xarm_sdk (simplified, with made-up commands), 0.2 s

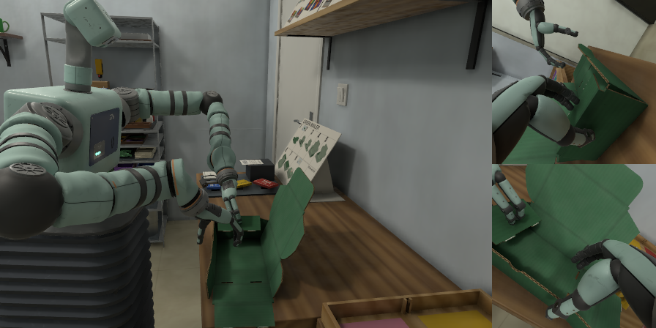R 428 -190 896, -4 25 -97, 100 10 -1, 70, tips 13 -4 105, 18 80 106, 3 78 106. L 464 -17 869, 33 -22 -92, -7 96 -26, 43, tips 13 -11 105, 18 -67 105, 4 -67 105. Camera 490 -896 1276, 0 96 -27, 100 1 2
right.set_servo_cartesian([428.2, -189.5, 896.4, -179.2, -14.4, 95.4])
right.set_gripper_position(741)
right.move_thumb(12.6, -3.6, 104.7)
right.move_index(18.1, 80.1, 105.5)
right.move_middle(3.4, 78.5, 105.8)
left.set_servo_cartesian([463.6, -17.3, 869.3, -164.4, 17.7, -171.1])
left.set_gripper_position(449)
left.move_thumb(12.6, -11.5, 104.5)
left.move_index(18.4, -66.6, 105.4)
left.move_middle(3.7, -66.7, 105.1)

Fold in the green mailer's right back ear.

right.set_servo_cartesian([436.7, -210.9, 897.2, -178.7, -20.7, 95.3])
right.set_gripper_position(850)
right.move_thumb(12.7, -10.8, 103.4)
right.move_index(18.1, 88.7, 104.3)
right.move_middle(3.9, 89.8, 105.6)
left.set_servo_cartesian([463.1, -15.8, 863.0, -165.3, 17.6, -171.5])
left.set_gripper_position(295)
left.move_thumb(12.8, -12.2, 104.8)
left.move_index(19.8, -54.1, 104.3)
left.move_middle(3.8, -66.6, 104.9)
